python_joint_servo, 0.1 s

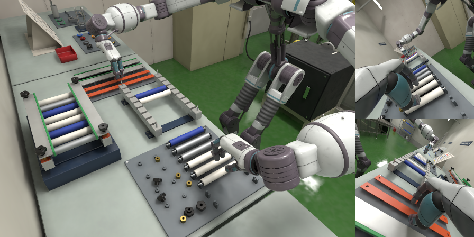R joints 71 55 -47 84 103 -81 -72, 706 -347 53, 1 4 -100, 0 100 4, 32, tips 22 32 153, 33 84 154, 9 85 154. L joints 74 71 -61 86 135 -75 -89, 627 416 87, 1 -31 -95, -1 95 -31, 26, tips 21 -35 153, 33 -81 155, 9 -81 155. Torso joints 484. Base. Camera 1034 774 723, -40 -64 -66, -85 53 0
right.servo_j([1.235, 0.951, -0.813, 1.460, 1.805, -1.416, -1.264])
right.gripper.move(0.032)
right.move_thumb(0.022, 0.032, 0.153)
right.move_index(0.033, 0.084, 0.154)
right.move_middle(0.009, 0.085, 0.154)
left.servo_j([1.297, 1.243, -1.063, 1.503, 2.350, -1.301, -1.559])
left.gripper.move(0.026)
left.move_thumb(0.021, -0.035, 0.153)
left.move_index(0.033, -0.081, 0.155)
left.move_middle(0.009, -0.081, 0.155)
torso.move(0.484)
base.move(0.000, 0.000, 0.000)

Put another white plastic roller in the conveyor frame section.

right.servo_j([1.237, 0.953, -0.811, 1.464, 1.806, -1.417, -1.261])
left.servo_j([1.282, 1.233, -1.078, 1.483, 2.344, -1.291, -1.590])
left.move_thumb(0.021, -0.034, 0.153)
torso.move(0.483)
